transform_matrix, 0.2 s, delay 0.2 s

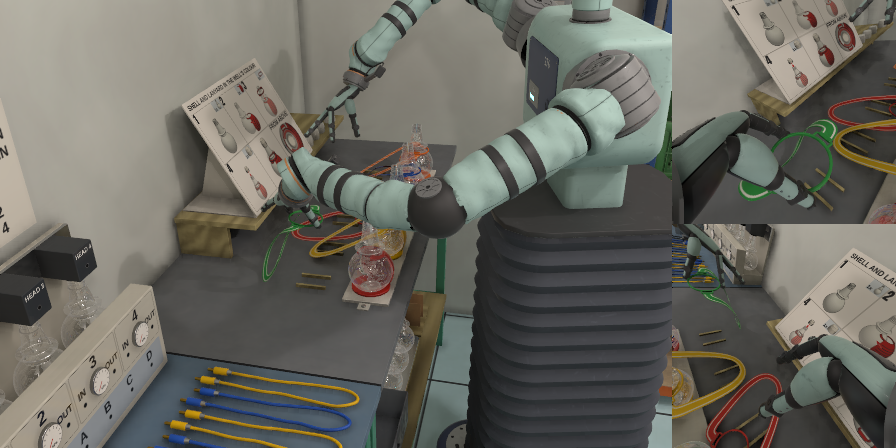R 438 -315 1048, -18 30 -94, 96 26 -10, 78, tips 10 14 107, 23 76 108, 4 132 82. L 530 -8 983, -30 -35 -89, -81 59 5, 81, tips 10 -1 106, 23 -79 107, 4 -129 85. Base. Camera 419 1180 1596, 3 -88 -47, -100 -1 -5
right matrix: -0.209 0.961 -0.178 0.438 0.920 0.255 0.296 -0.315 0.330 -0.102 -0.938 1.048; gripper: 0.078; thumb: 0.010 0.014 0.107; index: 0.023 0.076 0.108; middle: 0.004 0.132 0.082
left matrix: -0.503 -0.809 -0.305 0.530 -0.731 0.587 -0.349 -0.008 0.461 0.047 -0.886 0.983; gripper: 0.081; thumb: 0.010 -0.001 0.106; index: 0.023 -0.079 0.107; middle: 0.004 -0.129 0.085
base: 0.000 0.000 0.000

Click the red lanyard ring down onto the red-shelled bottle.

right matrix: -0.209 0.961 -0.178 0.438 0.921 0.255 0.296 -0.315 0.330 -0.102 -0.939 1.048; gripper: 0.077; thumb: 0.010 0.014 0.108; middle: 0.003 0.132 0.082
left matrix: -0.503 -0.809 -0.305 0.531 -0.731 0.587 -0.349 -0.007 0.461 0.047 -0.886 0.983; gripper: 0.077; thumb: 0.011 -0.008 0.107; index: 0.022 -0.074 0.108
